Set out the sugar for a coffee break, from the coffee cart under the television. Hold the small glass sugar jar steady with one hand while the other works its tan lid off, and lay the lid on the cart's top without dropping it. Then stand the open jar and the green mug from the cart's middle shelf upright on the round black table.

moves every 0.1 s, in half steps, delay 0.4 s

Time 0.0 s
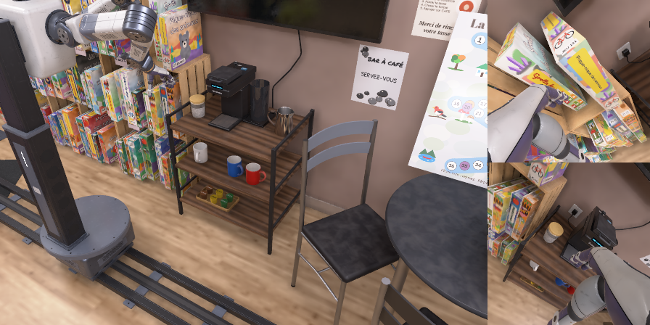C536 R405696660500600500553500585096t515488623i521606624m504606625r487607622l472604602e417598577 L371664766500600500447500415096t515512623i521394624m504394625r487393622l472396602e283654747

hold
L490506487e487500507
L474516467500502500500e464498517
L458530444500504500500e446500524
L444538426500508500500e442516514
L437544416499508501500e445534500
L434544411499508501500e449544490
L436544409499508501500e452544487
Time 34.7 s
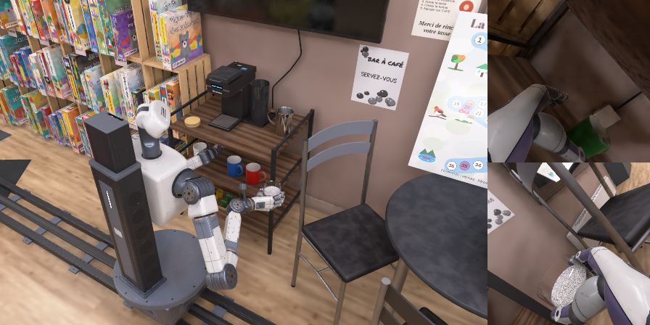C536 R532802607537520591593500463079t515504624i521600626m504596625r487596622l471594608e477813494 L486819736597510523523499403096t515512623i521394624m504394625r487393622l472396602e380820653

L548514504500506503500
L572518509500512503500
L576520513500514503500
L573516516500514503500
L566512514500514503500
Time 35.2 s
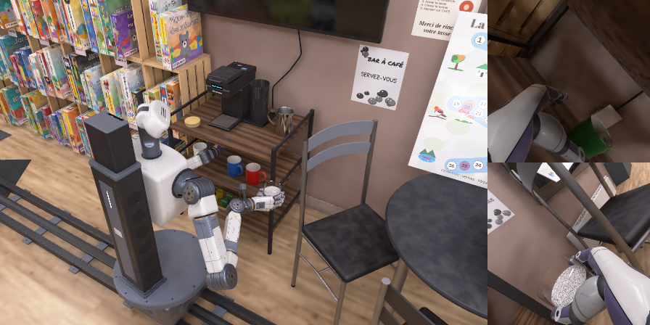C536 R532802607537520591593500463079t515504624i521600626m504596625r487596622l471594608e477813494 L489820736597511523523499403096t515512623i521394624m504394625r487393622l472396602e383819653

L553508513501512501500
L542504512501510501500
L532504508500508503500
L522500506499506501500
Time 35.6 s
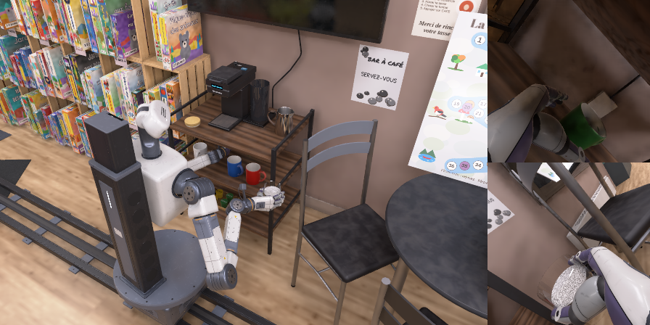C536 R532802607537520591593500463079t514504624i521600626m504596625r487596622l471594608e477813494 L503823738598512514514500401096t515512623i521394624m504394625r487393622l472396602e397813656

L511500503
hold
Rt503538495m501486500r500494501l501499500
hold
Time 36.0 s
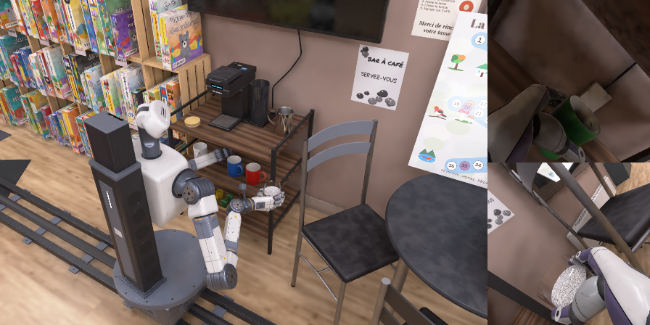C536 R532802607537520591593500463079t514504624i521600626m504596625r487596622l471594608e477813494 L511824740599514507507500400096t515512623i521394624m504394625r487393622l472396602e406807658

hold
hold
Lt500492502i500505502m500505500r500505500l500503502
hold
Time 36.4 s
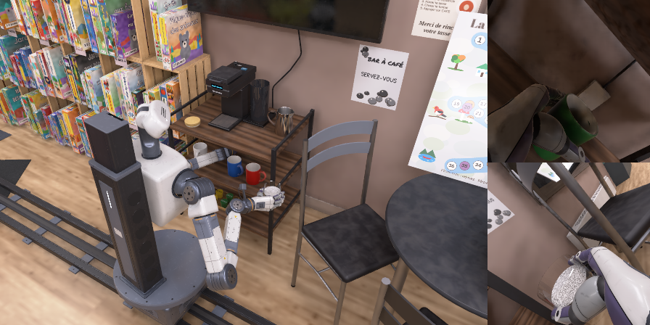C536 R532802607537520591593500463079t515504624i521600626m504596626r487596622l472594608e477813494 L512824740599513506506500400096t515512623i521394624m504394625r487393622l472396602e406807659

Lm500505500r500505500l500503502
Li500505500m500505500r500505500l500504502
Rt500538494r500495500 Lt500499500m500505500r500505500
Li500503500m500505500r500505500l500503501
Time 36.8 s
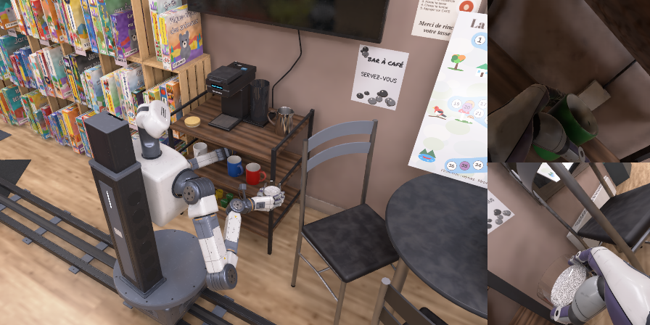C536 R532802607537520591593500463079t516504625i521600626m504596626r487596622l472593608e477813494 L512824740599513506506499400096t515509624i521396625m504396625r487396622l472397603e406807659

Lt500504500i500504500m500505500r500505500l500501501
Li500504500m500505500r500505500
Rr500494501 Lm500505500r500505500l501509504
Li500498500m500505500r500499500l500501501
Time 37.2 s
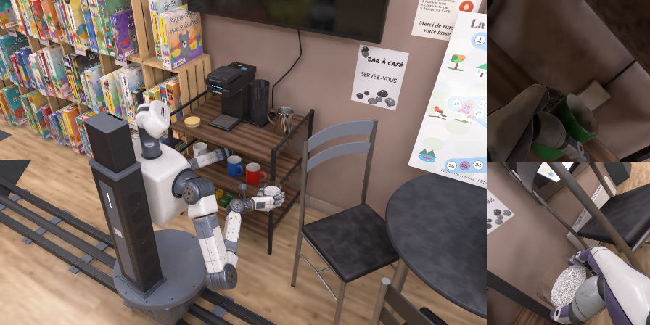C536 R532802607537520591593500463079t516504624i521600626m504596626r487596622l472593608e478813494 L512824740599513506506499400087t515504625i521403626m504402625r488402622l472402605e406807659

Lm500505500r500498500l500502501
Lt500492502i500504500m500502500r500501500l500503501
Lt500478504i500513501m500505500
Lt501465502i500519500m500507499r500504500
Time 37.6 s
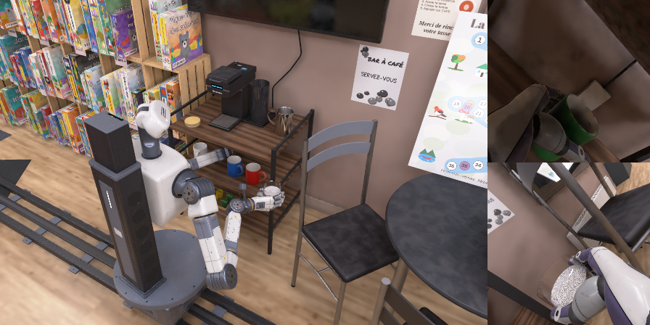C536 R532802607537520591593500463079t515504624i521600626m504596626r487596622l472593608e478813494 L512824740599513506506499400085t515508624i521407626m504408625r488407622l472406608e406807659

Lt501466500i499517500m501510499r500505500
Li499518499m501512498r500506500
Li499519500m500513499l500501500
Lr500506500
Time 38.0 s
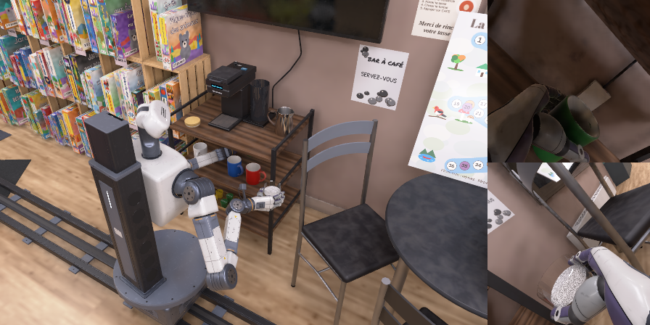C536 R532802607537520591593500463079t515504624i521600626m504596626r487596622l472593608e477813494 L512824740599513506506500400075t515500626i521410626m504409625r488408622l472410609e406807658

Lr500506500
L500500500500500500500
hold
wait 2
L484484498506500497500
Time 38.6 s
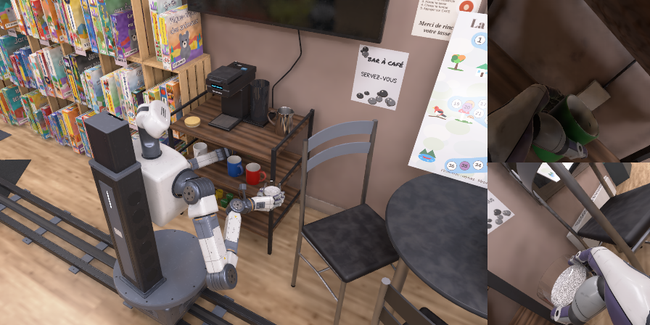C536 R532802607537520591593500463079t515504624i521600626m504596626r487596622l472593608e477813494 L512824740599513506506500400071t515497626i521411626m503410625r487409621l472411609e406807658

L468470495511498497500
R499496501 L440464483521492496500
L417468468528486495500
R501496501r501495500 L401474451527478496500
R501496501500498500500 L398468439523474498500e449570386
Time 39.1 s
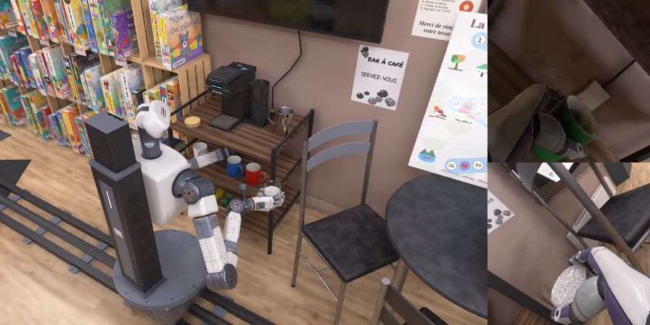C536 R532802607537520591593500463079t515504624i521600626m504596626r487596622l472593608e477813494 L510823740599513506506502400071t515497626i520411626m503410625r487409621l472411609e403809658

R503494503 L403464427517474500500e433556401
R501492504500498500500 L410460423511476503500e426542419
R503490503500498500500r501493501 L417454419504480504500e420530439
R503490503500496500500 L426450416498484504500e410520464
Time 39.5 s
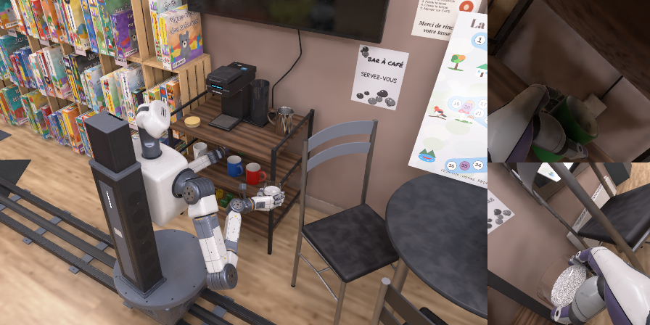C536 R532802607537520591593500463079t515504624i521600626m504596626r487596622l472593608e478813494 L495817734598510519517518403071t515498626i520411626m503411625r487409621l472411609e392823641

R504490504 L431450413493490504500e394508499
R504488507500496500500 L433452412491496505500e392498514
R504488507r500494500 L431456413490502504500
R504486507500496500500 L427458412490508501500t500470499m501510499r501506500
